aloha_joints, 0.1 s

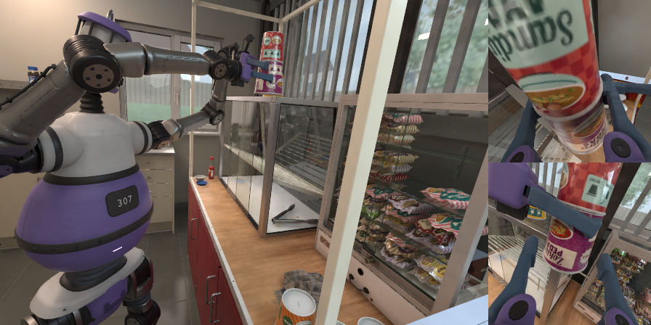R joints 138 -20 -106 51 -7 10 -28, 456 360 1520, 31 95 -6, 95 -31 0, 100. L joints 138 71 -78 98 82 -74 -154, 480 422 1567, 97 -7 -24, -8 -100 0, 96. Torso joints 328. Camera 803 -479 1427, -40 88 -25, 90 43 8
[2.402, 1.234, -1.364, 1.716, 1.438, -1.299, -2.686, 0.96, 2.401, -0.354, -1.854, 0.890, -0.130, 0.176, -0.491, 1.00, 0.328]

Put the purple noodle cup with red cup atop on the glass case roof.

[2.384, 1.252, -1.362, 1.698, 1.436, -1.282, -2.717, 0.83, 2.413, -0.303, -1.849, 0.977, -0.131, 0.136, -0.489, 1.00, 0.328]
